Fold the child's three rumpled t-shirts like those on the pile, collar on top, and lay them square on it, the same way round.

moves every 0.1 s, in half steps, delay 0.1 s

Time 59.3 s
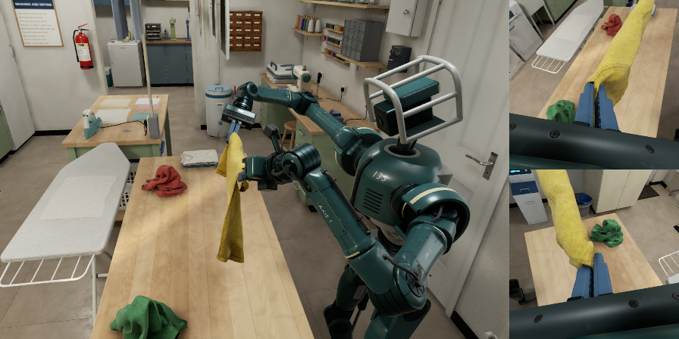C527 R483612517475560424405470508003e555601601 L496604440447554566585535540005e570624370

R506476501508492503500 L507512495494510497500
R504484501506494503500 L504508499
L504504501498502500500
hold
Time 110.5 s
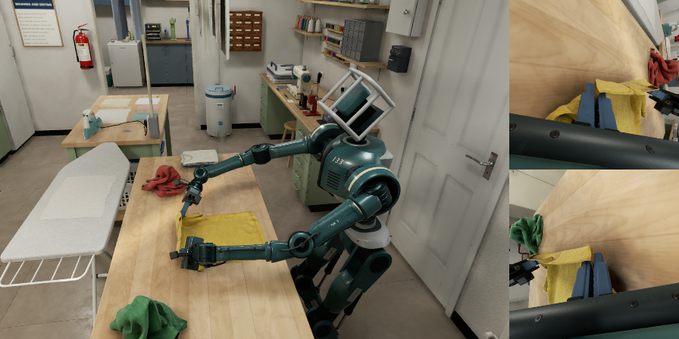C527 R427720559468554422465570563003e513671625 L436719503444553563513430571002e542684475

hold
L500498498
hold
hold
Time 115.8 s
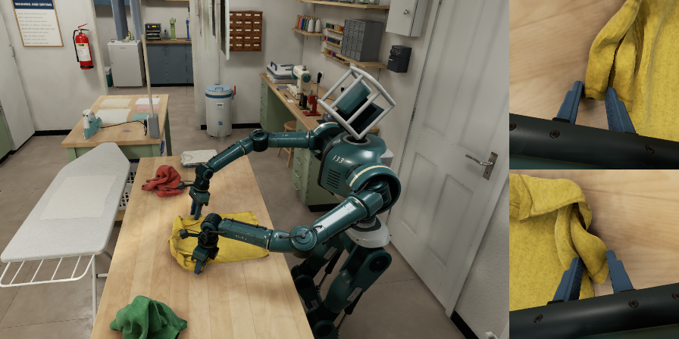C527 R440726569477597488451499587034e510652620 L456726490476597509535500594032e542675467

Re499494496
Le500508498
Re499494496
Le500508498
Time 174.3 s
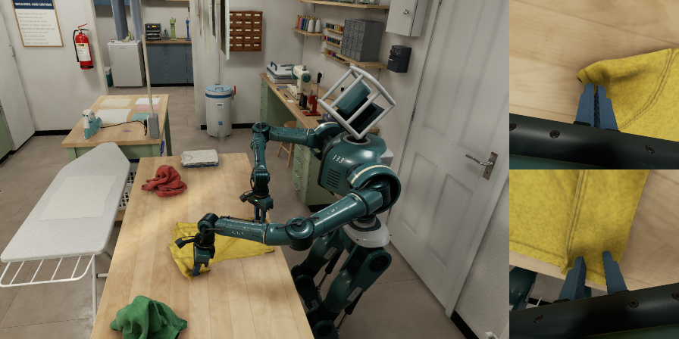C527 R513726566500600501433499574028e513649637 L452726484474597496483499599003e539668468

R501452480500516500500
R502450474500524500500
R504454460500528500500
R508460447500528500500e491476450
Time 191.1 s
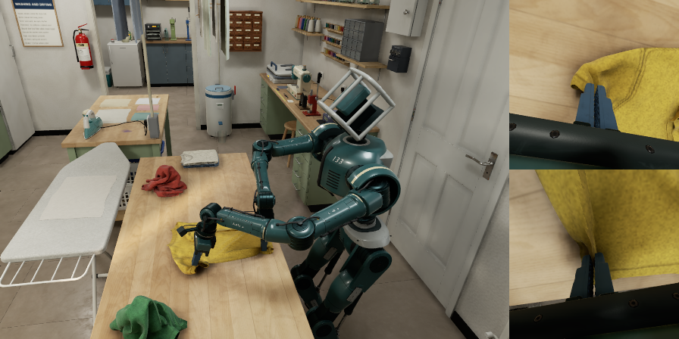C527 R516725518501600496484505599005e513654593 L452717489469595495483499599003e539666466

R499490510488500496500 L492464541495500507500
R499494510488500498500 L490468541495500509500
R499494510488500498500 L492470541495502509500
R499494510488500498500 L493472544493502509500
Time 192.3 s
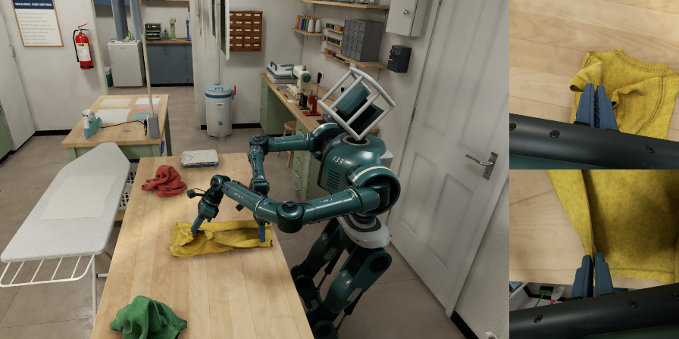C527 R515722526507595468485532593005e510658617 L447704518451585481483512598003e533660480

R498502516486500498500 L495518548491502509500
R498504514486500498500 L495520548491500509500
R500504512486500498500 L493524547491500509500
R498504514486500498500 L493524549491502509500
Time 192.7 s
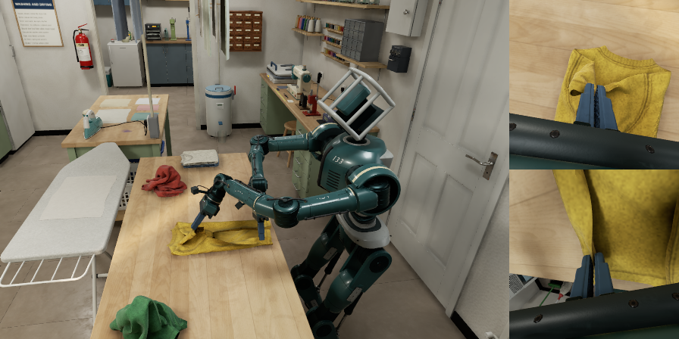C527 R514722529508591458486542589005e511661625 L445708528446581476483518597003e531662490

R498504516486500498500e509508536 L493528545491502509500
R496504516488500498500 L494530540491502507500
R496504514490500499500 L495532536493502507500
R498506512490500499500 L495532536493502507500
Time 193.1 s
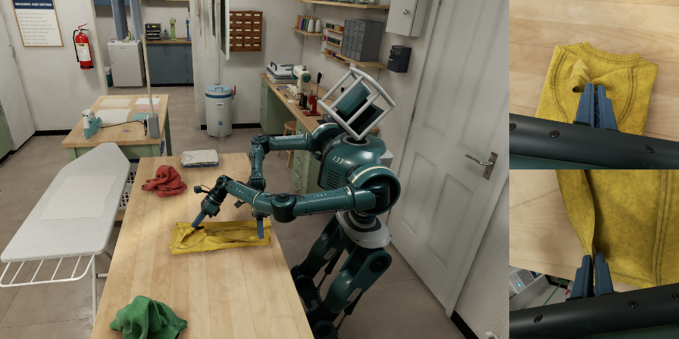C527 R513723532509586450486551585005e513663633 L444714537441576471483524596003e530665501

R500506510490500499500 L496532530493502505500
R499504510492500499500 L496526524495502503500
R499504504 L498518514497502504500
R499504504498500500500 L499510508
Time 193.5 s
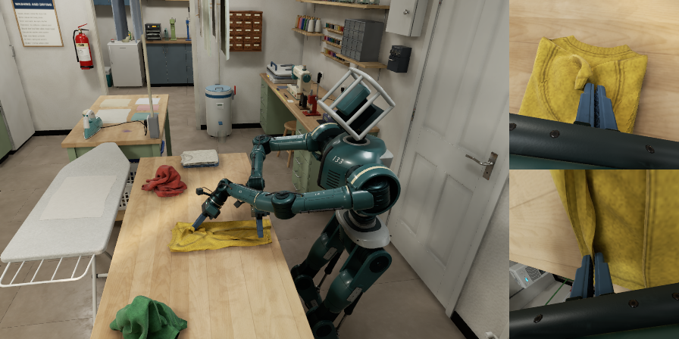C527 R513724534510583445487556582005e515665638 L443720543438572469484527595003e531668510

hold
hold
hold
hold
R500500498500500500515 L500500500500500500517
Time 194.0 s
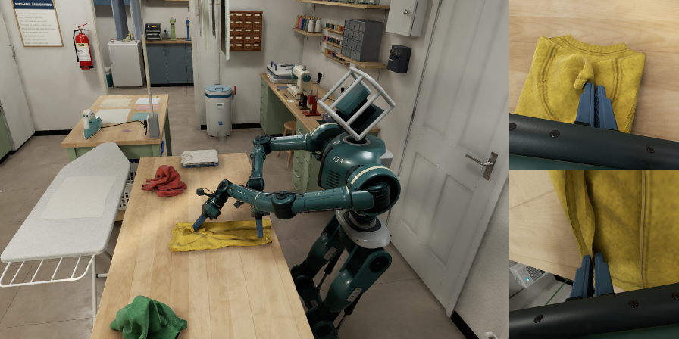C527 R513724534510583444487556581005e515666639 L443721544438572469484527595003e532669511

hold
R500500500
hold
hold
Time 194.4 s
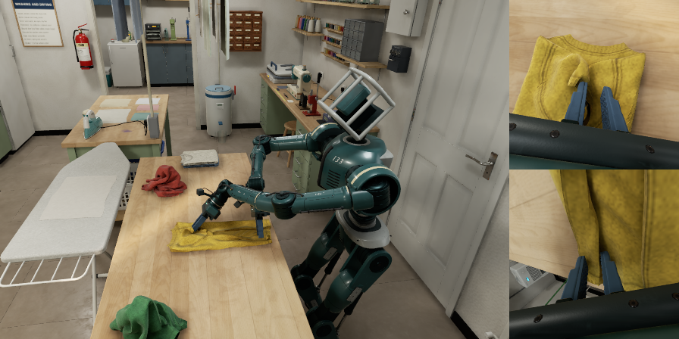C527 R513724534510582444487557581020e515666639 L443721544438572469484527595020e532669511

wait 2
R499498508 L499496506
R498494516 L500490510502500500500
R496482528 L506478513506498499500e495482493
R494468538502500500500 L511464510510498500500
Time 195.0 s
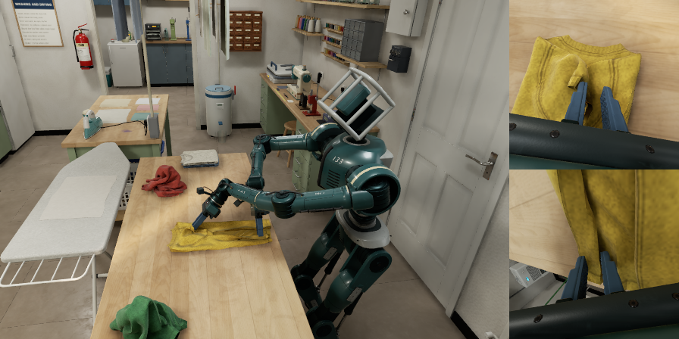C527 R513723536510582444487557581020e516666640 L443720545438572470484526595020e532669512

R487452547504498503500 L520448503515500496500
R480444554507496505500 L528442490515502492500
R472446563509494507500 L531450470514506490500
R467452570508490511500e521462546 L531462452512510488500
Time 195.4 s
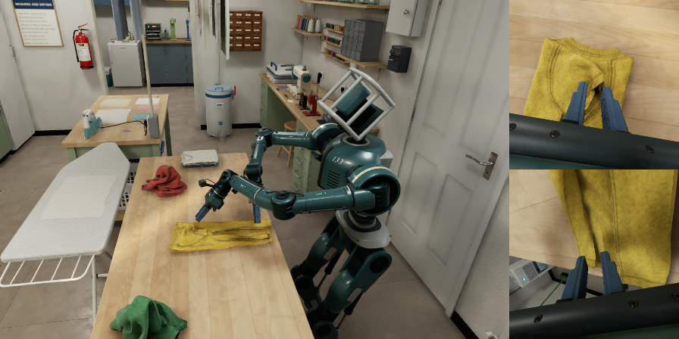C527 R509713547509585448484553583020e518660648 L447709545440577478485517597020e530664503

R463462573508488513500 L530472438510512487500
R458470575508488513500 L529476430508514487500
R459474573508488513500 L530482420508514487500
R461476569506488513500 L529484415508512487500
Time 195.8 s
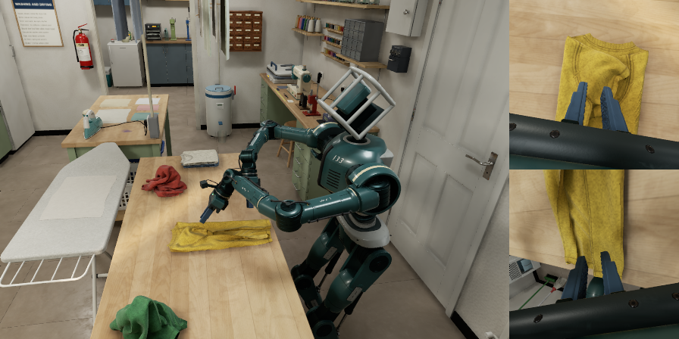C527 R501705563504588453472547584020e523654658 L454703532445583489495511599020e532661483

R458480566508490513500 L531484412508512487500e534492408
R450484563508490515500e517484523 L529486415508514487500
R442488560507486519500 L522490420507518491500
R434490561507484523500 L515494425507522493500
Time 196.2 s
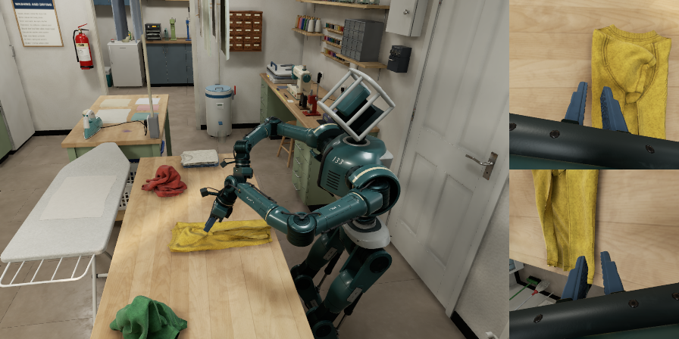C527 R491701577498590457460539583020e528651665 L461699514452588499506504600020e539660464

R429494558509482524500 L514498431507524495500
R423494553508482526500 L514498431505524497500
R418494548508482526500 L514498431504526499500
R414496546506484525500 L512498433504524499500
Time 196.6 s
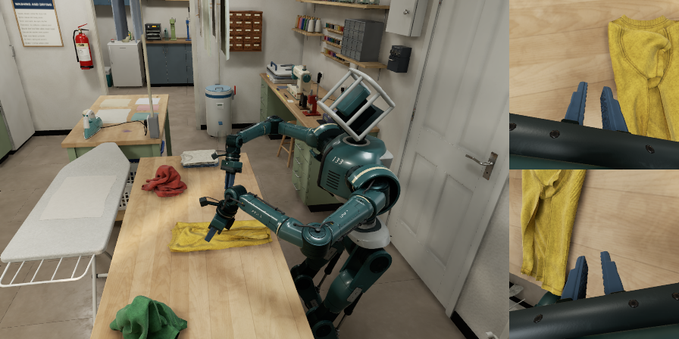C527 R475700588487591461444526578020e530650667 L464699499455589511524500597020e549661452

R413498542506484525500e490498488 L511498437504522499500
R415498538507484523500 L513498441505522497500
R427496525505488519500 L511498453505520497500
R441496517506490515500 L507498465504514499500
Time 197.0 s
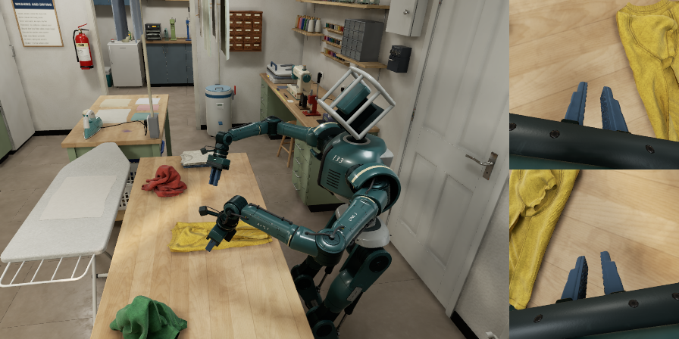C527 R455699597476590463431511571020e527651664 L467698485460589523541495591020e558661443

R458496510504494513500 L506496477502510500500
R477498507501496508500 L504498486500506500500
R490500502
hold
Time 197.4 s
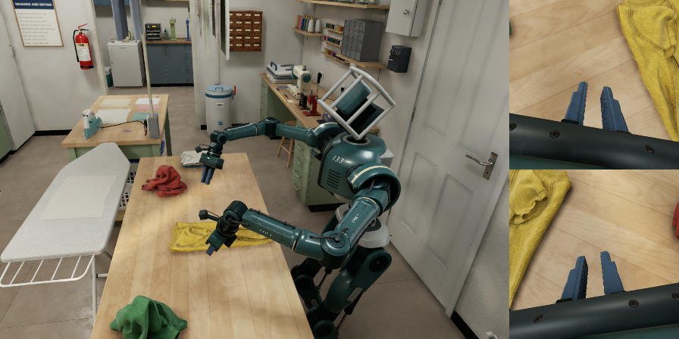C527 R449699599472589463427506569020e526651662 L468697482461588526546495589020e559661442

L500500500
hold
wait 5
R507500493502502498540 L504500501502500500540
R514502486502504498540 L508500501502500500540
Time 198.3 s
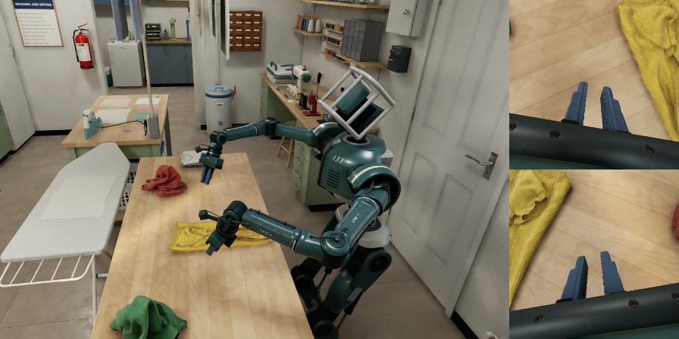C527 R449699599472588463428506569020e525651662 L468697482461589525546495589020e559661442

R525504471503504496540 L514500500502500498540
R532508460503508494540 L520500503504500499540
R543510444505510493540e488488484 L529500506506498499532
R550514435507514491540 L537498508508498499500
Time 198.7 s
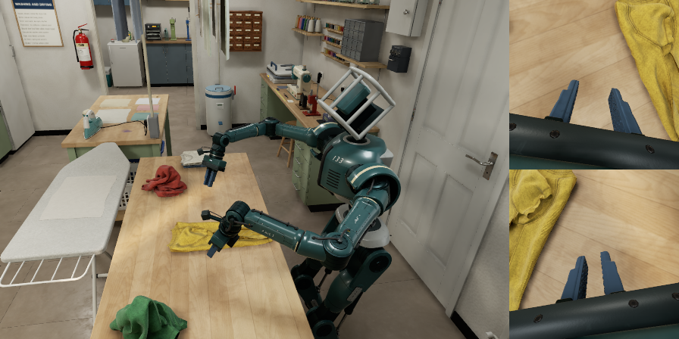C527 R454700593473590466430506572020e525651661 L471697482461588527546492589047e561661440

R557512430508514489540 L543498509510498500500
R560512434508516487540 L545504509510500500500
R558508434508516487536e475488462 L545502511510500500500
R556512434508516487500 L547502511510498500500
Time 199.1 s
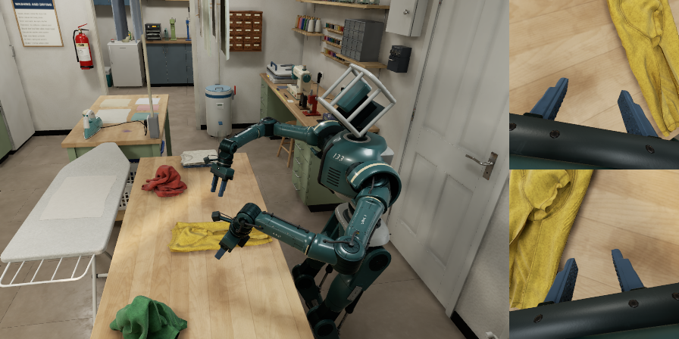C527 R466702579477594474439507579053e521649655 L480697484461586533544487589070e569661436

R558516434508518485500 L553504512510498498500
R560518434508520485500e474494444 L555504512510498498500
R560518436510522485500 L559506513512498498500e548502477
R560516436511522483500e476496432 L562506515514498498500
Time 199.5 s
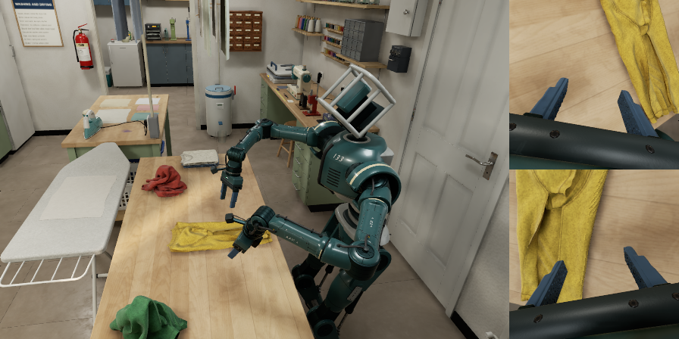C527 R479705565483597483451507587080e515647645 L490698487461584538543480588070e578661431

R557520444511522481500 L564506516514498498500
R548518451511522483500 L562500515514498498500
R540524464508520485500 L564506518517494494500
R529522470505514491500 L560510519519488493500
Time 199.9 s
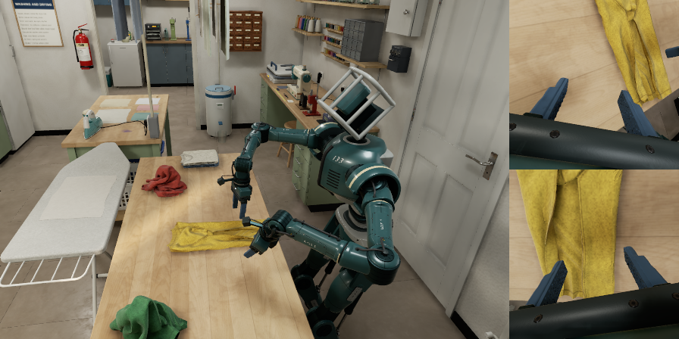C527 R491709553493600493467504594080e511647630 L504699490461580546541470586070e590661427

R522522475505512495500 L560510521522484489500
R520522477505510497500 L559510523522482487500
R519522481505508497500 L557510523522480487500
R517520484503508496500 L556512520524480487500
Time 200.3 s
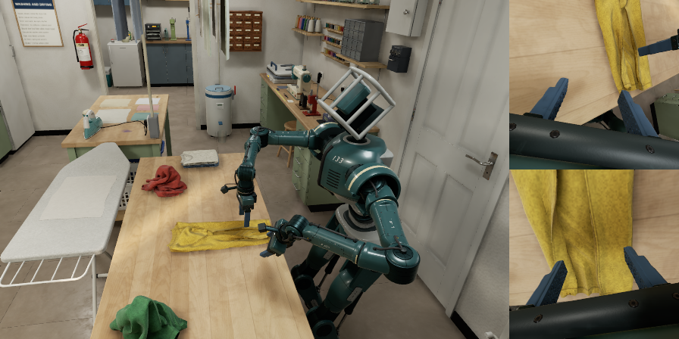C527 R496714548498600498476501597080e510650622 L517701495461575553529455584070e602657425

R514520488503508496500 L554512520524482487500
R511522492502508498500e498504486 L552514520522482487500
R509524495502506498500 L550514520522482487500e540480502
R502524498502504498500 L546514517524482487500
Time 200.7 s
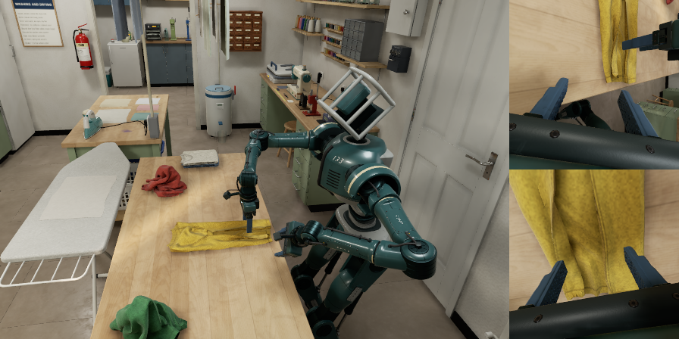C527 R500718545500600500482500598080e510652618 L528704499459569560512439578070e612653425

R500524502 L538512514520486489500
R501526504 L529514510516490490500
R502516500 L518508505511492494500
R500510500 L512506502507496497500
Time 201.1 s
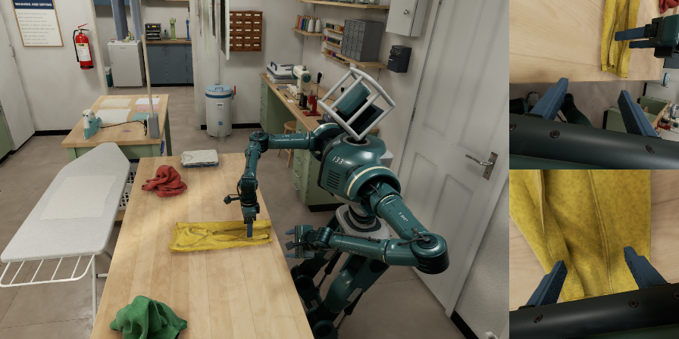C527 R500724545501600502484499599080e510653617 L536707503457563565499428569070e618649426

L506502501502498498500
hold
L500500500
hold
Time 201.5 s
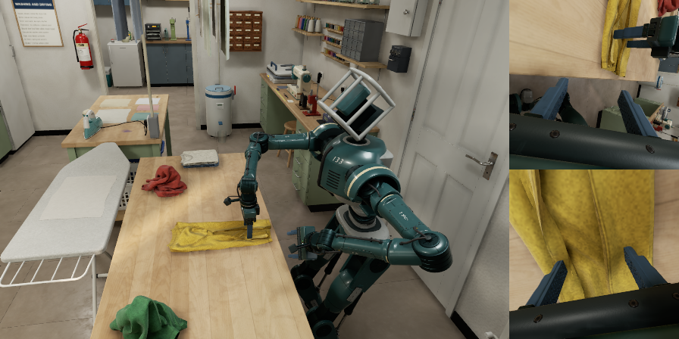C527 R500725545501600501484499599080e510654617 L538707503456561566496426567070e619648426

hold
R500502500
hold
R500504500
R500504500
R500504500
R500504500
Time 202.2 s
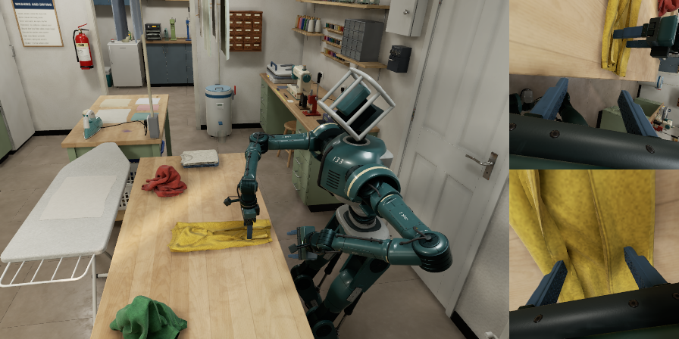C527 R500725545501600501484499599080e510654617 L538707503457562566496426567070e619648426

hold
hold
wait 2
R502502500
R506504501
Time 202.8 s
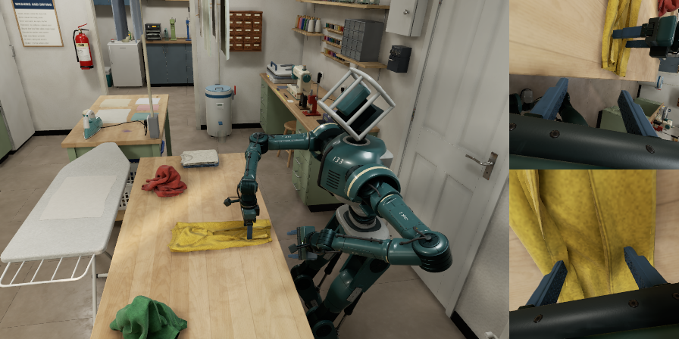C527 R500726545501600501484499599080e510655617 L538707503457562566496426567070e619648426

R512502502
R518502503
R524502504
R532502505
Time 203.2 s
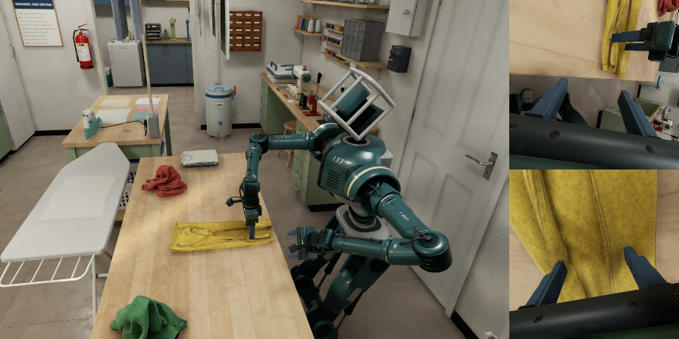C527 R503726545500600501484499599080e510655618 L538707503457562566496426567070e619648426

R537502508
R539502508500500500500
R538504506
R538504506
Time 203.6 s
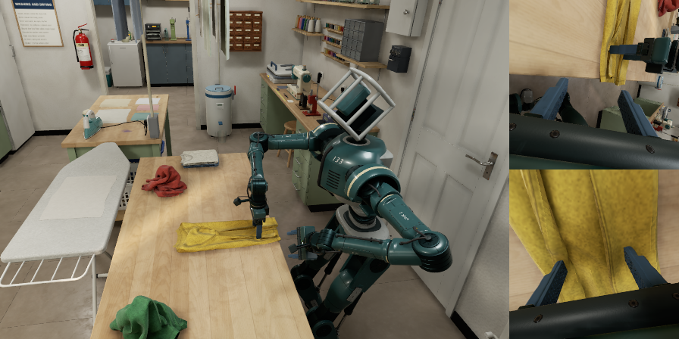C527 R511726547500600501484499599080e510655620 L538707503457562566496426567070e619648426

R536502505
R530502504
R522502503
R514504502
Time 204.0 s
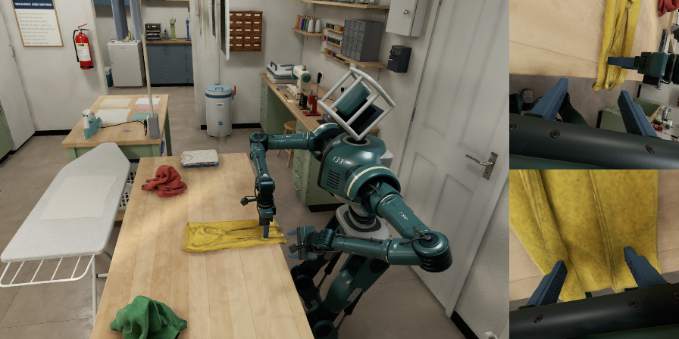C527 R518726548500600501484499599080e510655621 L538707503457562566496426567070e619648426

R508504501
hold
hold
hold
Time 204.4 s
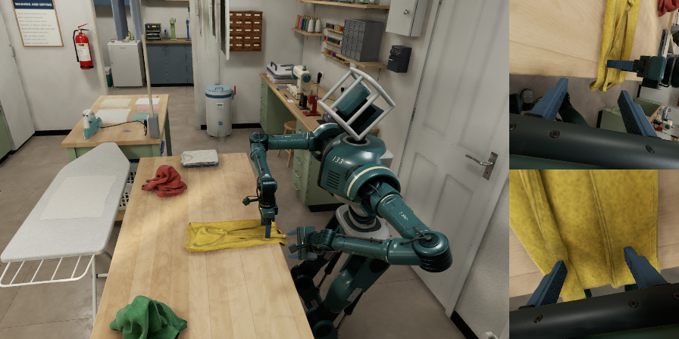C527 R519726548500600501484499599080e510656621 L538707503457562566496426567070e619648426

hold
R500496502500500500490 L502502502
R500486502 L504504503502500500500
R500472502 L505510505504498499500
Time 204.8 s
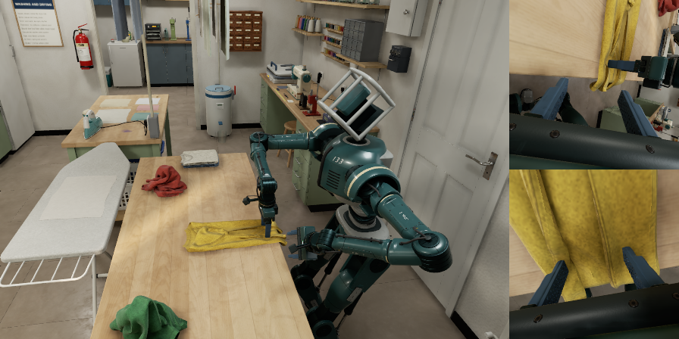C527 R519726548500600500484500599072e510656621 L538708503457561566496426567070e619648426

R499462504 L505516505506496499500
R498462514493498505500 L506522511509496497500
R494466525484498510500 L506526517509494495500
R493478545480500515500 L505526519509494495500
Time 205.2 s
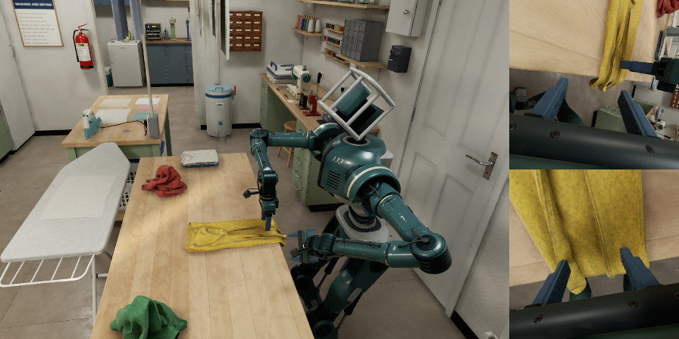C527 R519718550498600497483503599070e510652624 L539712505456559568493422562070e618649426

R493486558477500517500 L504522517509496497500
R496490566475500517500 L502518514507496497500
R496490570477500517500e551498615 L502516512507496495500
R497492572477500517500 L502514512507496495500
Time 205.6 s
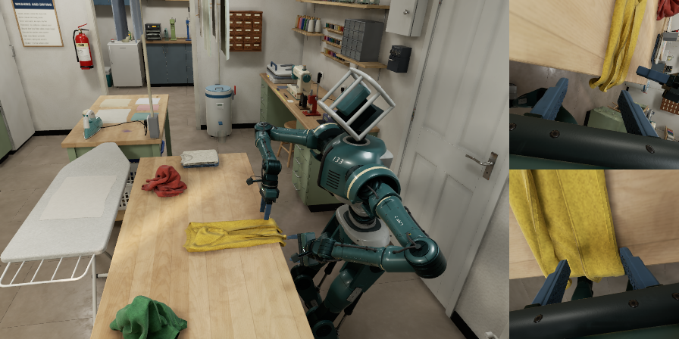C527 R517715563486597480482518597070e516652645 L540716508455556570489419557070e615652425

R499494571477500517500 L502514510507498497500
R504496565475500517500 L502514510507496497500
R508496554475502517500 L502514510507496495500
R513496536474504508500 L502514510507496495500
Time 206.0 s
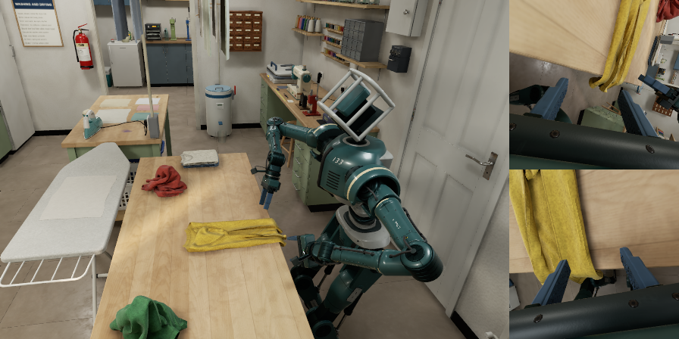C527 R517714577474589463479533592070e532653670 L540719511454553571485416553070e614656425

R515498522474504498500 L501512508
R514502514473506492500 L503510509504498499500
R517506511472506488500 L503510509505498497500
R519512511472506486500 L501510508505498497500
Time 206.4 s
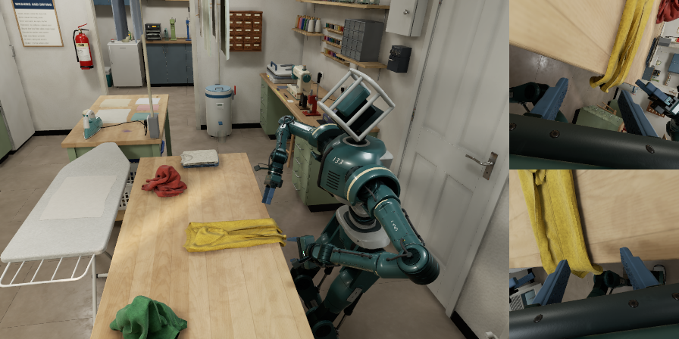C527 R521714582475580445485553583070e552655684 L541722513454551573482415549070e612659425

R517514511474506488500 L501510508505498497500
R517518509472506488500 L503512507507498497500
R519522507472506486500 L503512507507498497500e492504501
R519526507472508486500 L501510506504498499500
